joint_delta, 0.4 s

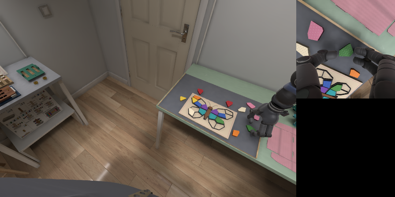R joints 101 48 -121 105 -66 1 -52, 732 -335 32, 1 1 -100, -95 -30 -1, 43, tips 0 -33 159, 15 32 160, -15 32 160. Torso joints 684. Camera 128 27 718, 60 29 -75, 43 -90 -1

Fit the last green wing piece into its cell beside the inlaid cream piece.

R497499499500502497499501t500500500i500500500m500500500
